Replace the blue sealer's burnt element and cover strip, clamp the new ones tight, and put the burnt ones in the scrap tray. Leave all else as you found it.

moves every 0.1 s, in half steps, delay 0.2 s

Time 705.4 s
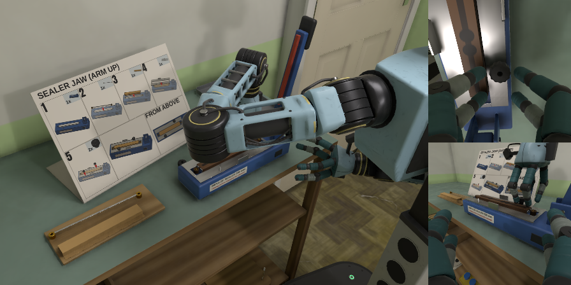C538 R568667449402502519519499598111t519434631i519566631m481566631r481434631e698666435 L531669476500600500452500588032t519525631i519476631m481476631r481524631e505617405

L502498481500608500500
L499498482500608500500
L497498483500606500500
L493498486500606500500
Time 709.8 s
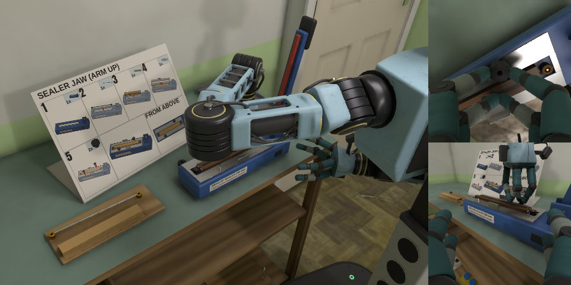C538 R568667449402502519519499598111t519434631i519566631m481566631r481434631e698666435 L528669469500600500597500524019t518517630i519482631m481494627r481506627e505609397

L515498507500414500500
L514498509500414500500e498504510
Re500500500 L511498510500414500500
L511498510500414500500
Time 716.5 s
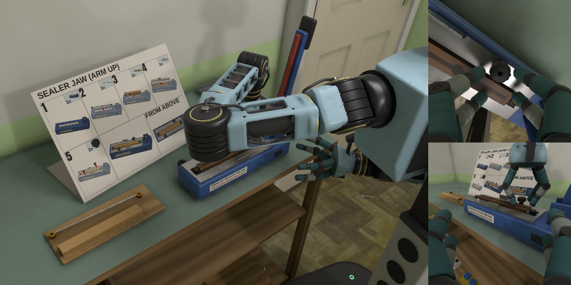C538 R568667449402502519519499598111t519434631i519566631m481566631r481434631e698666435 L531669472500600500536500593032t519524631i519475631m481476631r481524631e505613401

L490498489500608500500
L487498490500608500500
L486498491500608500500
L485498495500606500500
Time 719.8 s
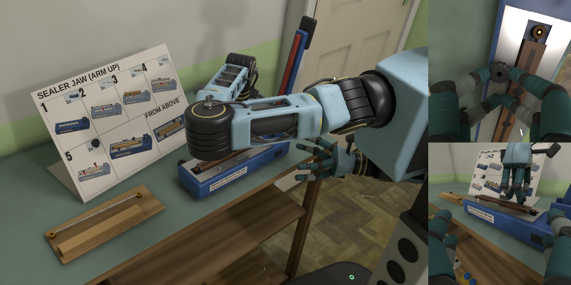C538 R568667449402502519519499598111t519434631i519566631m481566631r481434631e698666435 L524669470500600500580500440018t518517630i519482631m481496626r481507627e505608397

L516498494500414500500
L515500496500414500500
L516498499500414500500
L517498501500414500500
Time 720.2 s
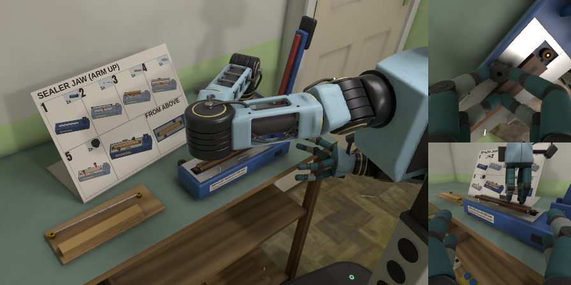C538 R568667449402502519519499598111t519434631i519566631m481566631r481434631e698666435 L526669469500600500599500487018t519517630i519482631m481496626r481507627e506608396

L516498503500416500500
L515500505500416500500
L515500507500416500500
L514500509500414500500
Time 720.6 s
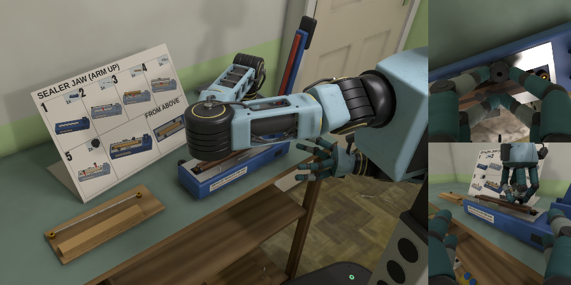C538 R568667449402502519519499598111t519434631i519566631m481566631r481434631e698666435 L529669469500600500593500537018t519517630i519482631m481496626r481507627e505609397

L511498510500414500500
L511498510500414500500e498508514
L508498510500414500500
L508498510500414500500
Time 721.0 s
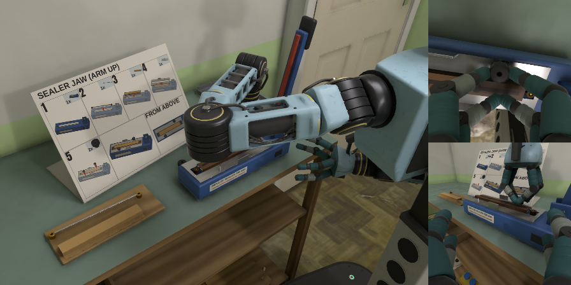C538 R568667450402502519519499598111t519434631i519566631m481566631r481434631e698666435 L531669471500600500564500577018t519517630i519483631m481496626r481507627e505611399

L508500512500414500500
L506498511500414500500
L503498512500414500500
L501498512500414500500
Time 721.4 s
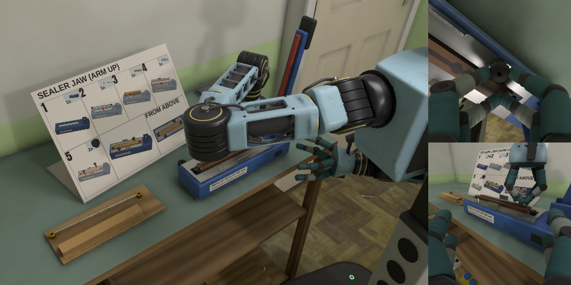C538 R568667450402502519519499598111t519434631i519566631m481566631r481434631e698666435 L532669473500600500518500598018t519517630i519483631m481496626r481507627e505613401

L499498511499416502500
L499498511499416502500
L497498512500414500500
L495500511500414500500
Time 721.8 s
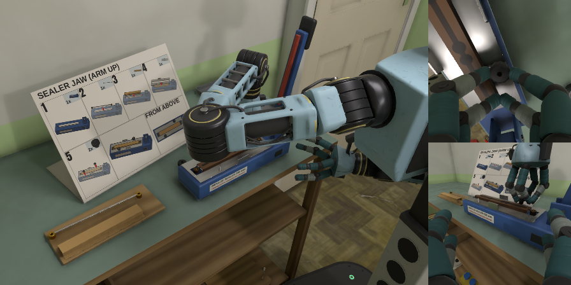C538 R568667450402502519519499598111t519434631i519566631m481566631r481434631e698666435 L531669476500600500463500593018t519517630i519483631m481496626r481507627e505616404

L493500510500414500500
L492500507500414500500
L492498507500414500500
L491498505500414500500
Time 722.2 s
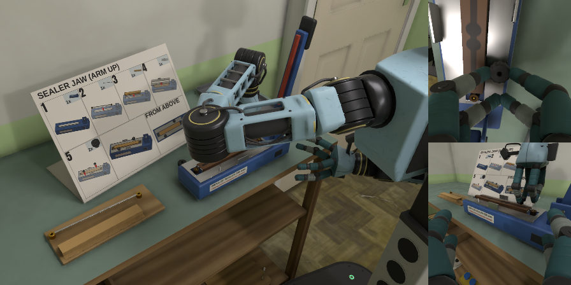C538 R568667450402502519519499598111t519434631i519566631m481566631r481434631e698666435 L530669477500600500426500568018t519517630i519483631m481496626r481507627e505617405

L489498504500414500500
L488498501499414502500
L488498501499416502500
L487498499500416500500
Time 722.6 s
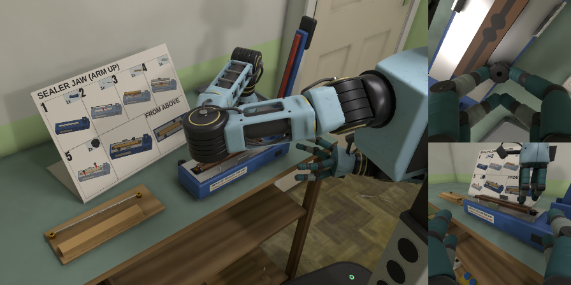C538 R568667450402502519519499598111t519434631i519566631m481566631r481434631e698666435 L528669479501600500403500523018t518517630i519483631m481496626r481507627e505618406

L488498497500416500500
L489496495500414500500
L490496493500414500500
L491496491500414500500
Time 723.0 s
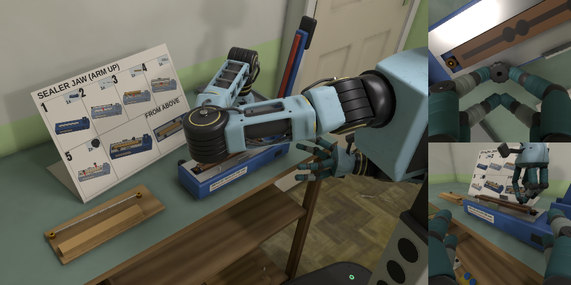C538 R568667450402502519519499598111t519434631i519566631m481566631r481434631e698666435 L526669478500600500404500474018t518517630i519483631m481496626r481507627e505617405

L492496490500414500500
L495496491500430500500
L498496495500458500500
L501498498500482500500
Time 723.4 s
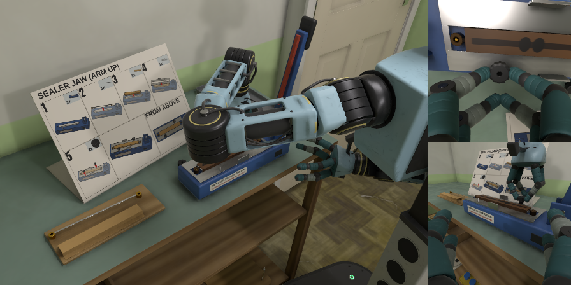C538 R568667450402502519519499598111t519434631i519566631m481566631r481434631e698666435 L523668477500600500432500427018t518517630i519483631m481496626r481507627e505616403

hold
hold
hold
hold
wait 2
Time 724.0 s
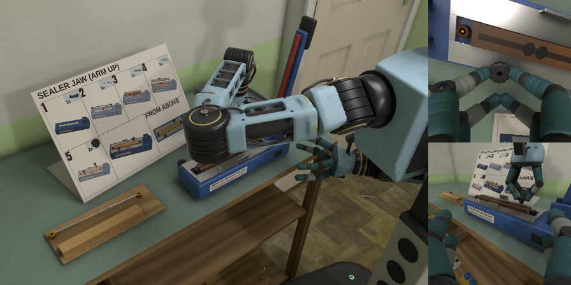C538 R568667449402502519519499598111t519434631i519566631m481566631r481434631e698666435 L523668477500600500438500421018t518517630i519483631m481496626r481507627e505615403

L503498497
hold
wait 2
L503484499
L503472499
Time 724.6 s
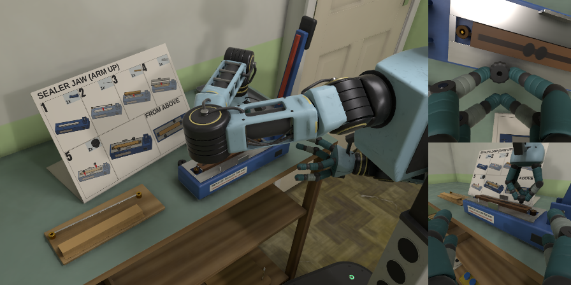C538 R568667450402502519519499598111t519434631i519566631m481566631r481434631e698666435 L523668477500600500438500421018t518517630i519483631m481496626r481507627e505615403

L499462502
L493462506499504502500
L481474509499510502500
L466488506499516502500
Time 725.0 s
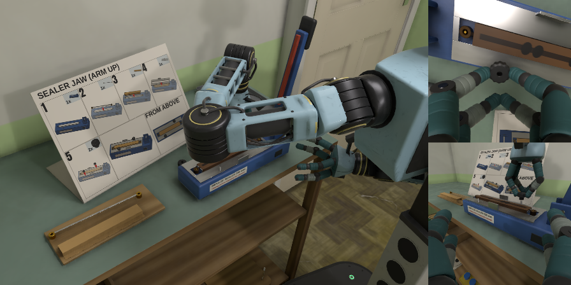C538 R568667449402502519519499598111t519434631i519566631m481566631r481434631e698666435 L523665477500600500438500421018t518517630i519483631m481496626r481507627e505615403

L449498501500518500500
L436502495500520500500
L431506492500522500500
L431508492499522502500
